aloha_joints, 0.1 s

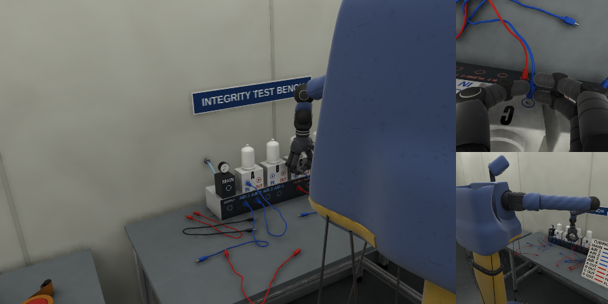R joints 84 54 -107 96 -66 -8 44, 756 -412 146, 6 0 -100, 4 100 0, 4, tips 0 -15 159, 15 12 160, -15 13 161. Torso joints 933. Base. Camera -361 719 799, 79 -52 -32, -57 -82 -6
[1.461, 0.934, -1.866, 1.673, -1.150, -0.146, 0.765, 0.03, 0.000, -0.015, 0.159, 0.015, 0.012, 0.160, -0.015, 0.013, 0.161, 0.933, 0.000, 0.000, 0.000]

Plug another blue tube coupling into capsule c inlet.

[1.458, 0.930, -1.866, 1.665, -1.148, -0.147, 0.761, 0.00, 0.000, 0.000, 0.150, 0.015, 0.001, 0.154, -0.015, 0.000, 0.153, 0.933, 0.000, 0.000, 0.000]
